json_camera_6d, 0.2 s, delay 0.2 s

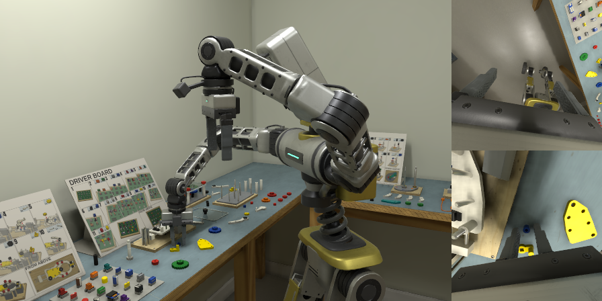R -174 336 1528, 2 98 19, 100 -3 7, 28. L -15 -2 903, 2 98 19, -28 -17 94, 110. Base. Camera 629, -2 -98 -19
{"right": {"position": [-0.174, 0.336, 1.528], "rotation": [-0.074, -0.189, 0.979, 0.997, -0.034, 0.069], "gripper": 0.028}, "left": {"position": [-0.015, -0.002, 0.903], "rotation": [-0.960, 0.073, -0.270, -0.279, -0.174, 0.944], "gripper": 0.110}, "base": [0.000, 0.000, 0.000]}

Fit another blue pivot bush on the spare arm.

{"right": {"position": [-0.174, 0.337, 1.527], "rotation": [-0.074, -0.189, 0.979, 0.997, -0.033, 0.069], "gripper": 0.000}, "left": {"position": [-0.014, -0.002, 0.903], "rotation": [-0.960, 0.073, -0.270, -0.279, -0.174, 0.944], "gripper": 0.110}, "base": [0.000, 0.000, 0.000]}
